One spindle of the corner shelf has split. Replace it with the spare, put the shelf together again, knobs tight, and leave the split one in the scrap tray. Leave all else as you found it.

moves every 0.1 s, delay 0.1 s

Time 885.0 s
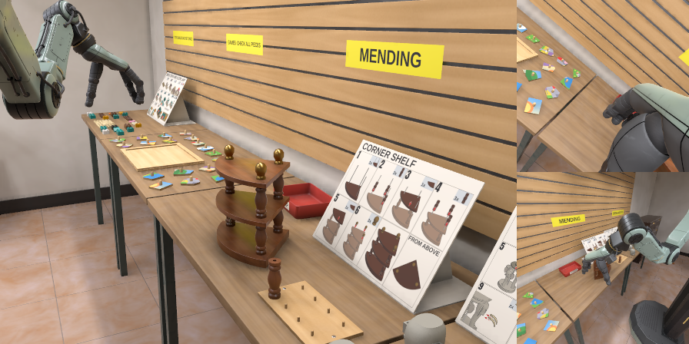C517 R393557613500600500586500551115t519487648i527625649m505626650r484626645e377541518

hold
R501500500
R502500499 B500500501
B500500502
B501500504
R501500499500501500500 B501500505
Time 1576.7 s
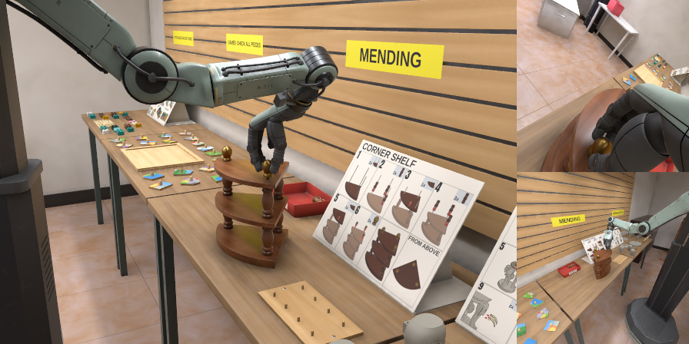C517 R504583531500600500431500572020t519537648i531574650m508576649r487552568e448527485

Rt501509498
R499502500t501507498i499495499m500497499
R500502500t501506498
R500502500i499496499
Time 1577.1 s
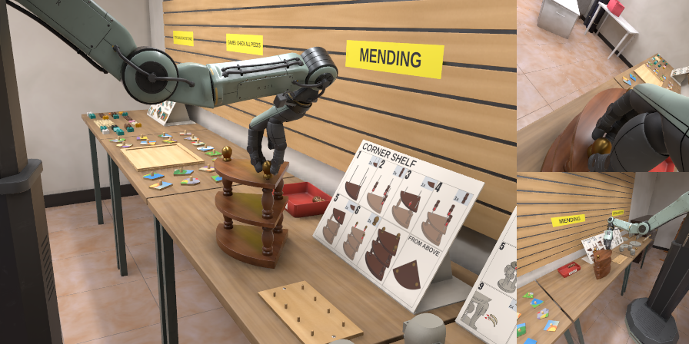C517 R504584531500600500431500572020t519536649i531574650m508576650r487552568e448527485

R500501499t501505498m500498499
Rt501507498i499495498m500497499
Rt501510498i499494498m500496499
Rt501515496i499491497m500493497
Rt502518495i498490497m500492497
R500500500500502500500t502517495
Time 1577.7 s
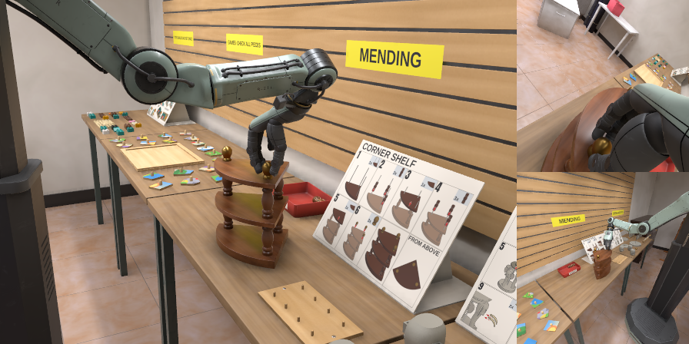C517 R504585531500600500431500572020t519537648i531574650m508576649r487552568e448527485

R500500500500505500500t502516495i498491497
R500500500500510500500
R500500500500515500500t502515496m500493497
R500500500500517500500
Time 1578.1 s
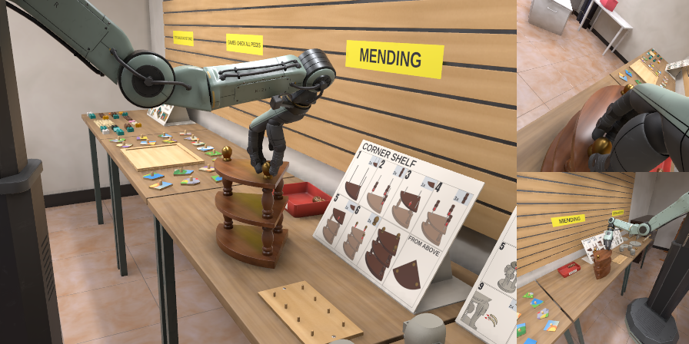C517 R504585531499600500437500578019t519537648i531574650m508576649r487552568e447529483

R500501499500518500500
R501501499500518499500t502514496i499492498m499493498
R501500499500518499500
R500501500500518500500
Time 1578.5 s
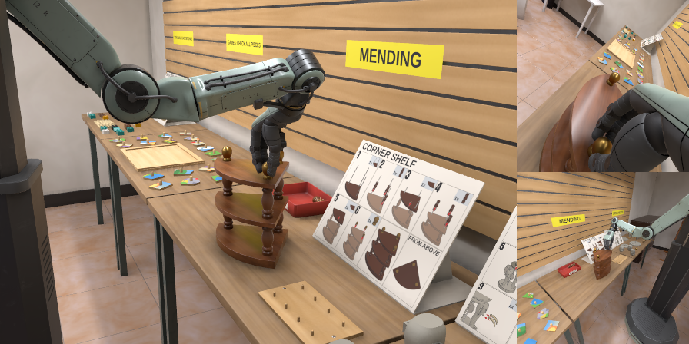C517 R504585531500600500461500592019t519537648i531574650m508576649r487552568e440536480

R500501500500518500500t501512497m500493498
R500501500500518500500t501511497i498493498m500494498
R500501500500518500500t501510498m500495498
R500500500500518499500t501509498i498494498
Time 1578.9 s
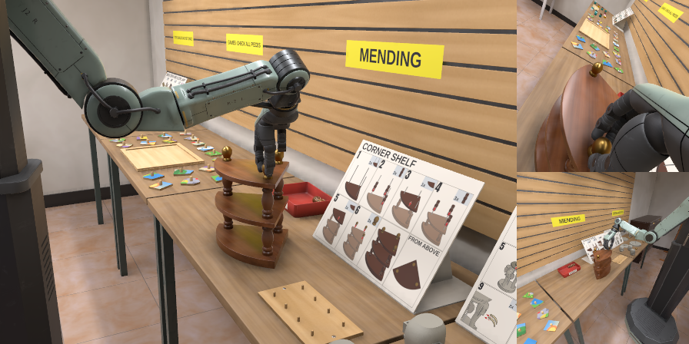C517 R504585531499600500488500599019t519537648i531574650m508576650r487552568e432541477

R500500500500517499500m500496498
R500501499500517500500t501507498i499495498m500497499r499500499
R501501499500518500500t500505499i499496499
R501500499500518500500t501507498i499495498
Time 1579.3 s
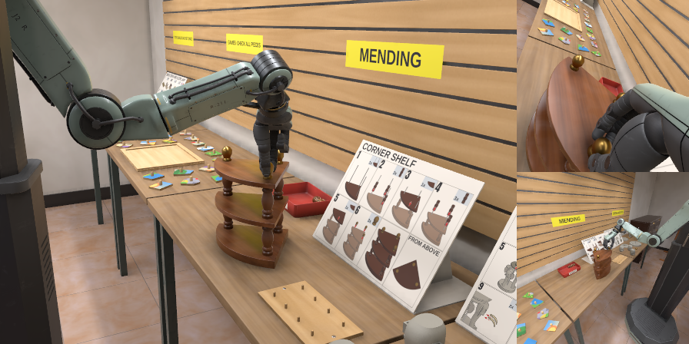C517 R504585531500600501515500599020t519536648i531574650m508577649r487552568e425546475

R501500499500518499500t501510497i499493498m500495498
R501501500500518499500t501512497i499492498m500494498
R500501500500518500500t500513496i498491497m500493497
R500501500500518500500t501515496i498490497m500492497
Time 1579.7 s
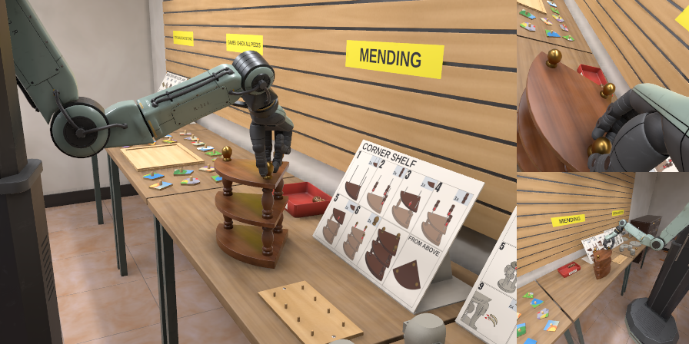C517 R504585532500600501542499591020t520537648i531574650m508576649r486552567e418549474

R500501499499518500500t501512497i498492498m500494498
R500500499499518500500t501514496i498492497m500494498
R500501499500517500500i498491497m500493498
R500501499500517499500t501513496
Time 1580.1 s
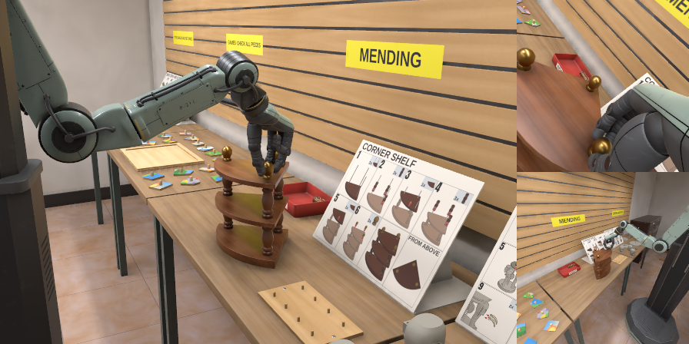C517 R504585532500600500566500575019t520537648i531574650m508576649r486552567e412552474

R500500499499518499500
R500500499499518500500
R500501499500518500500
R500500499500518500500
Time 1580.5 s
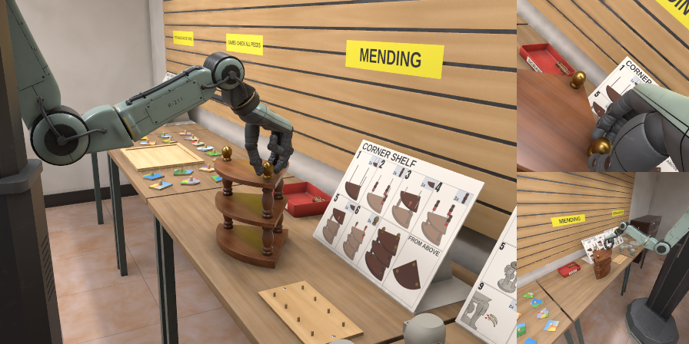C517 R504585532500600500584500555019t520537648i531574650m509576650r486552567e407553475

R500500499500518500500
R500500500499518500500
R500500499499518500500
R500500499500518500500
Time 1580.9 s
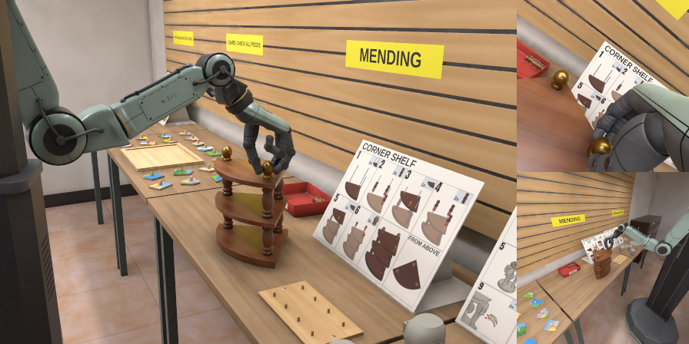C517 R504585532501600501596499529020t520537648i531574650m509576650r486552567e406553477

R499500499500517500500
R499501499499517501500
R500501500499518501500
R500500500500518500500
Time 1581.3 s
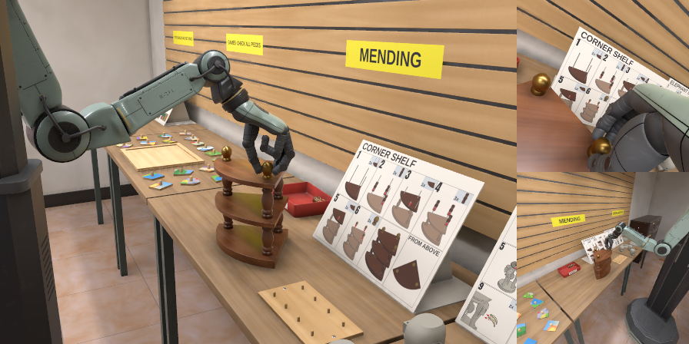C517 R504585532500600500600500502019t520536648i531574650m509576650r486552567e406553480

R500500499500518500500
R500500499500518500500
R499500500499518500500
R499500499499518501500
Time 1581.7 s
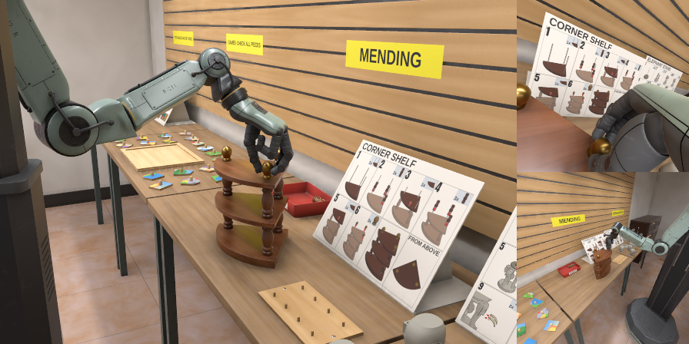C517 R504585532501600501596499474020t520536648i531574650m509576650r486552567e408551484

R500500500500517501500
R500500500500517500500
R500500500500518500500
R500500500500518500500
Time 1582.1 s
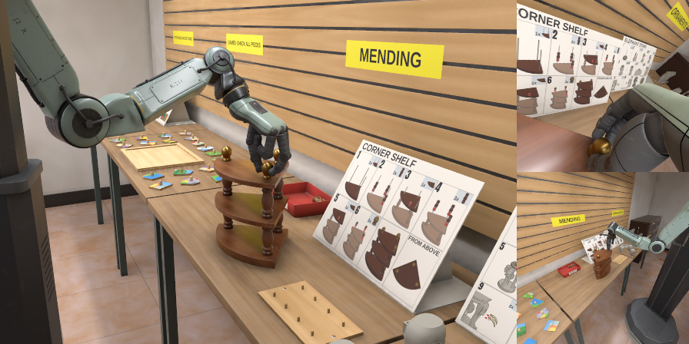C517 R504585532501600500586500448020t519536648i531573650m509576650r486552567e412548489

R500500500500518501500
R500500500500518501500
R500500500499517500500i499493498
R500500500499517500500
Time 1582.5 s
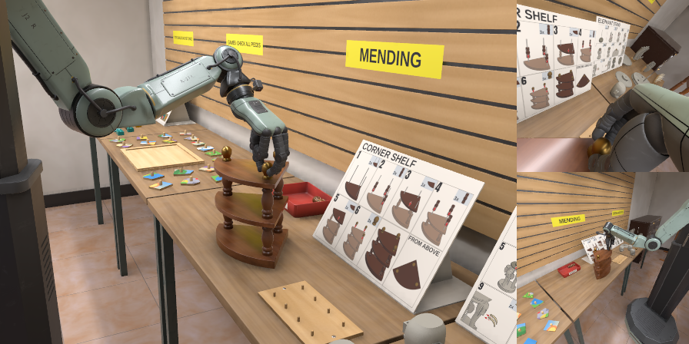C517 R505585532501600500568500426019t519536648i531573650m509576649r486552567e417544495

R500500500500518501500
R500500499500516501500
R500500499500512500500
R499500500500508500500
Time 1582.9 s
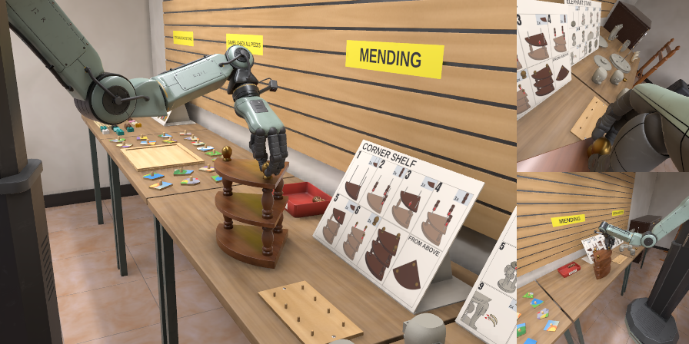C517 R505585532500600500546500411019t519536648i531573650m509576650r486552567e423539501

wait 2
Rt501511498i499494499m499495498
Rt500504499i500498499m500498499
Rt500499500i500501500m501500500
Rm500501500
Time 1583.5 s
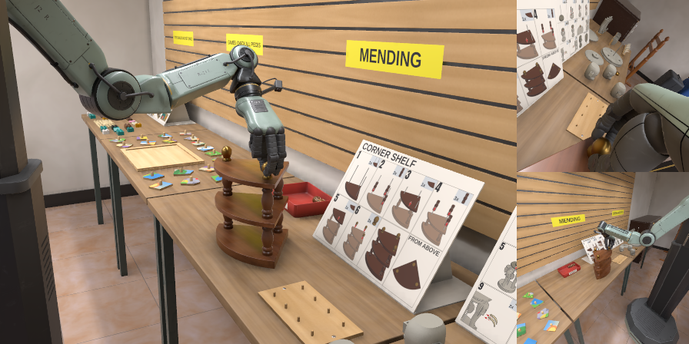C517 R505585532500600500540500408021t519536648i532574650m508576650r486552567e425537502

Rt500499500m500501500
Ri500501500m500501500
R500500500t500498500i500503500m500503500
Rt500493500i499509500m500506500r500499503
Rt500490500i499512500m500509500r500499506
Rm500508500r500499507
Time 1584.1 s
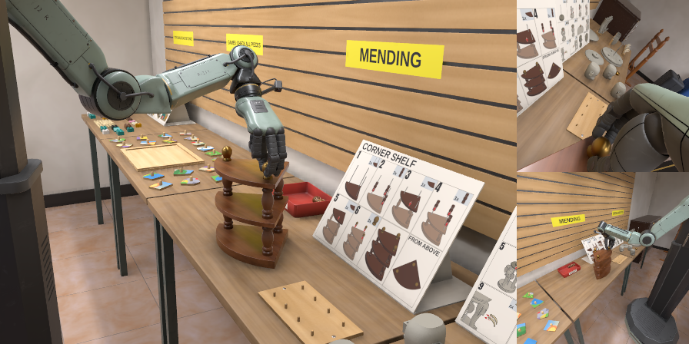C517 R505585532500600500540500408029t520532648i531579650m509580650r486551568e424538502

Rr501499507
Ri500501500r501499506
Rr501498505
R500499499r500499503
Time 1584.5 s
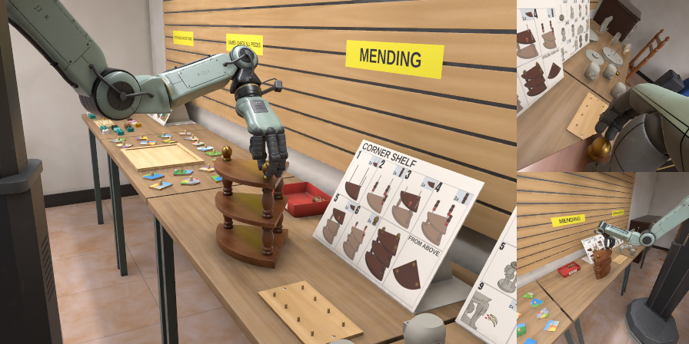C517 R505585532500600500540500408045t519524648i531588650m509588650r487550577e424538502

R500499498
R501499498500493500500
R501499499500484500500
R499500499500475500500
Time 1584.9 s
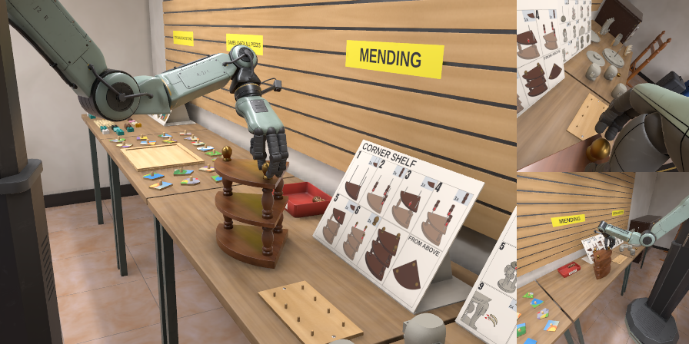C517 R505584532500600500544500410046t519524648i531588650m509588650r487549579e424539501

R499500500500467500500
R500500500500463500500
R500500499501462499500
R500501499501462499500
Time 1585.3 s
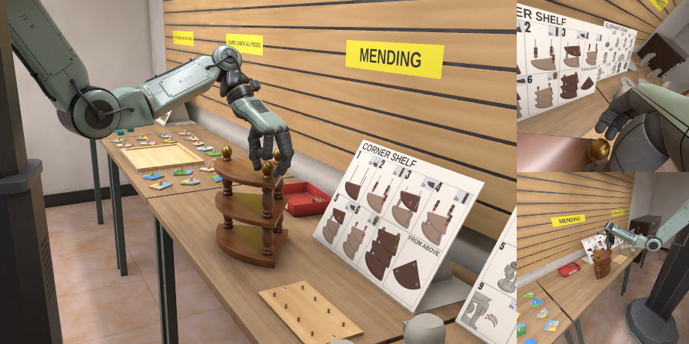C517 R505584532499600499580500440046t519524648i531588650m509588650r487549579e415546492

R500501500501463500500
R499500500501464500500
R499500500501465499500
R500500500501466499500
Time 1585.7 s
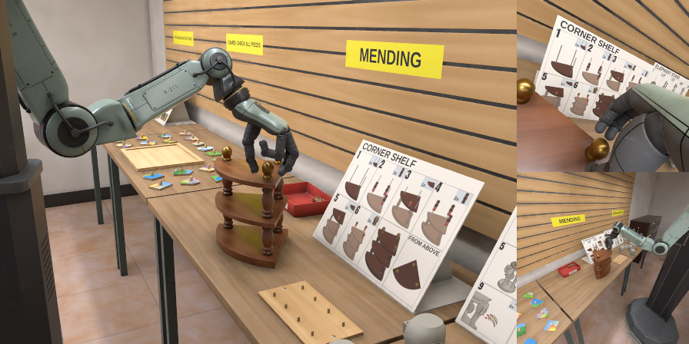C517 R505584531499600500600500493046t519524648i531588650m509588650r487549579e407552481

R500500500501468500500
R500500500501468500500
R500501500501467500500
R500500500501467501500
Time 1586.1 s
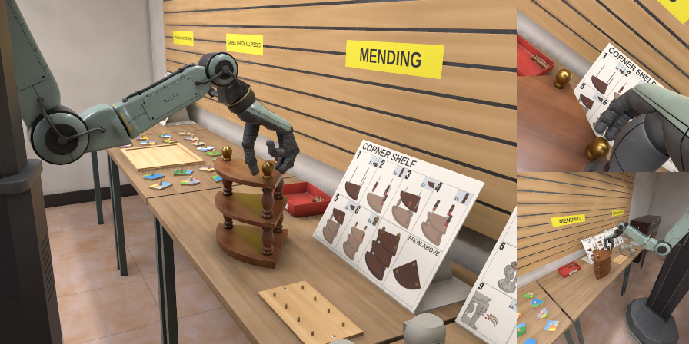C517 R505584532500600500590500543046t519524648i531588650m509588650r487549579e407553476

R500500500500467501500
R501500500500466500500
R500500500501465501500
R500500500501463501500
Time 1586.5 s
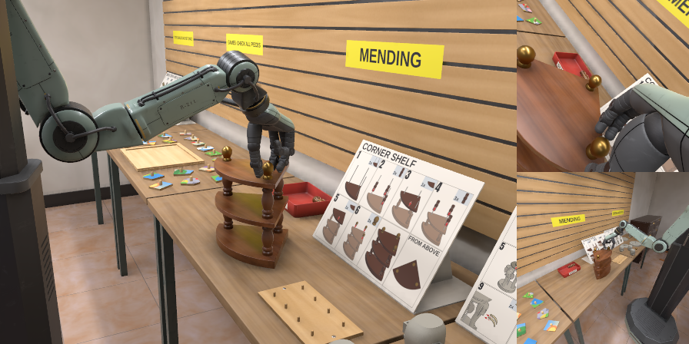C517 R505585532501600499557500582046t519524648i531588650m509588650r487549579e414551474

R501500500501463501500
R500499500500463501500
R500499500500462501500
R500499500500462502500
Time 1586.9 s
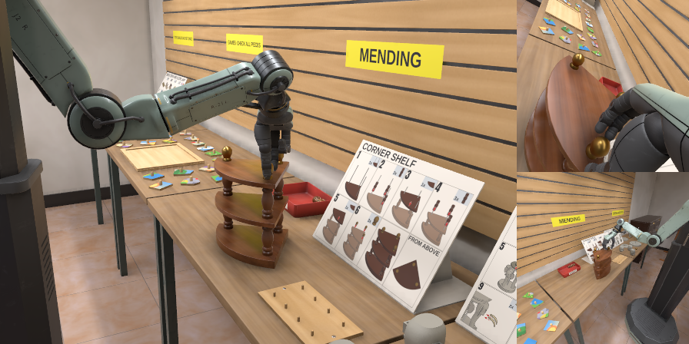C517 R505585531501600500503500600046t519524648i531588650m509588650r487549579e428544476

R500499500500463502500
R500499500500463501500
R499499500499462500500
R499499501499462500500
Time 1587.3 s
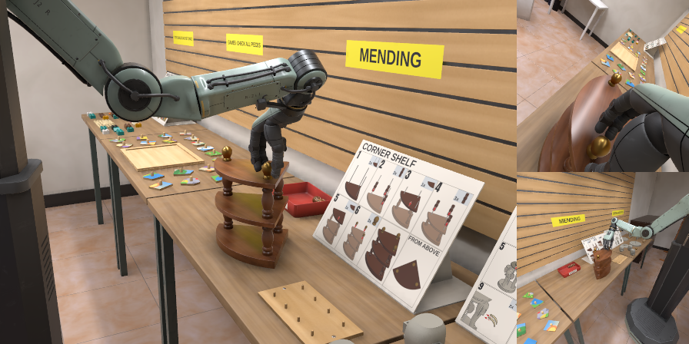C517 R505585531500600501448500585046t519524648i531588650m509588650r487549579e443532481

R500499501499465501500
R500498500499467501500
R500498500500471500500
R499499500500477500500
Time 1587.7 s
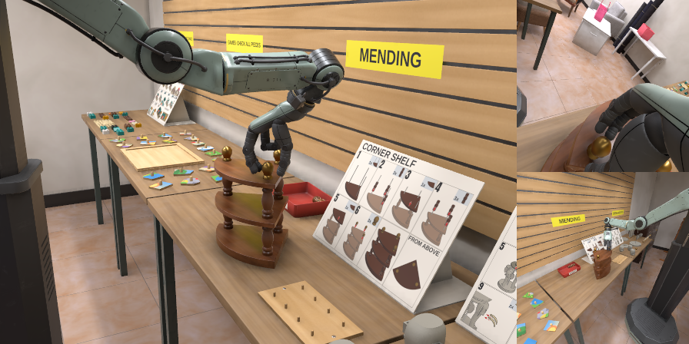C517 R505585531500600500411500545046t519524648i531588650m509588650r487549579e456516491

R499499500499486500500
R499499501499494500500
R500500500
hold
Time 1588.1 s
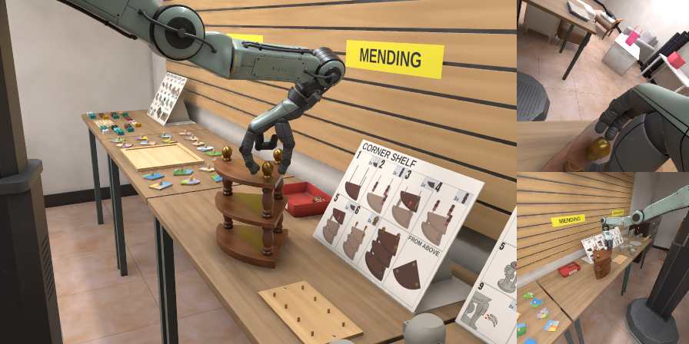C517 R505584532500600500402500522046t519524648i531588650m509588650r487549579e459508496

Ri500499500
R500499500t500503500i500496500m500496500
Rt500507500i500492500m500493500
R500499500t500510500i500490500m500490500
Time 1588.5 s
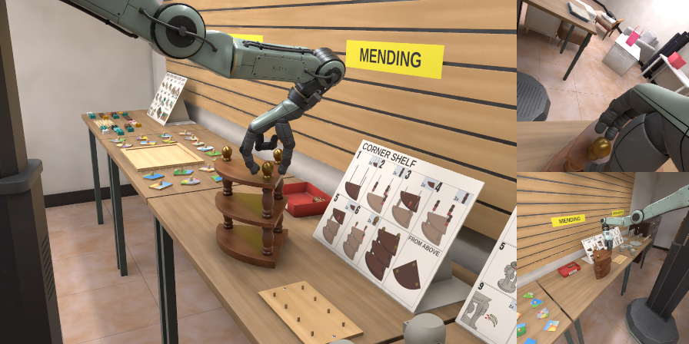C517 R505585531500600500402500522044t520524648i531587650m509588650r487549579e460507496

Rt500510500i500494500m500495500
Rt500503500i500494500m500495500
Rt500502500m500496500
Rt500499500i500499500m500499500
